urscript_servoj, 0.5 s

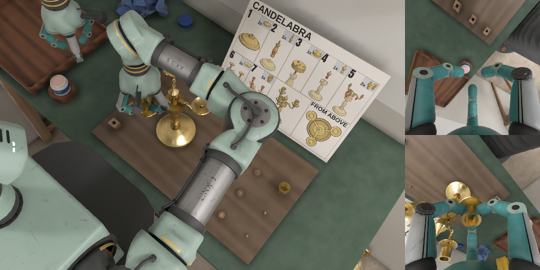R joints 93 -1 -81 98 -128 125 135, 384 90 213, -2 -4 -100, -20 98 -3, 20, tips 0 -21 130, 16 8 130, -13 6 130. L joints 126 63 -110 125 -106 112 -93, 370 305 271, 0 0 -100, -43 -90 0, 35, tips 0 25 132, 22 -12 132, -22 -12 132. Torso joints 360. Base. Camera 73 -321 1011, 38 28 -88, 64 -77 3
servoj([1.6243, -0.0196, -1.4126, 1.7160, -2.2282, 2.1750, 2.3536]) # right
rq_move(220) # right
set_thumb([0.000, -0.021, 0.130]) # right
set_index([0.016, 0.008, 0.130]) # right
set_middle([-0.013, 0.006, 0.130]) # right
servoj([2.2077, 1.0932, -1.9149, 2.1768, -1.8468, 1.9518, -1.6158]) # left
rq_move(193) # left
set_thumb([0.000, 0.025, 0.132]) # left
set_index([0.022, -0.012, 0.132]) # left
set_middle([-0.022, -0.012, 0.132]) # left
set_torso([0.360])
set_base([0.000, 0.000, 0.0000])

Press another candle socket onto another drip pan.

servoj([1.6355, -0.0181, -1.4086, 1.7128, -2.2195, 2.1804, 2.3482]) # right
rq_move(247) # right
set_thumb([0.000, -0.014, 0.127]) # right
set_index([0.007, -0.001, 0.124]) # right
set_middle([-0.005, 0.002, 0.125]) # right
servoj([2.2086, 1.0931, -1.9143, 2.1779, -1.8463, 1.9527, -1.6148]) # left
set_thumb([0.000, 0.026, 0.132]) # left
set_middle([-0.022, -0.013, 0.132]) # left
